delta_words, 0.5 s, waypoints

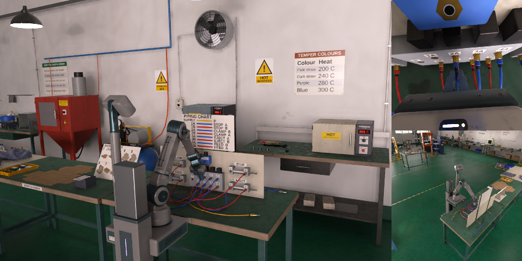R 19 693 2211, 25 87 43, 87 0 -50, 8. Base. Camera 1625, 0 16 99, 100 3 0

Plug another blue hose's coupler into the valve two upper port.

R left 1 near 1 close 5 B500500500
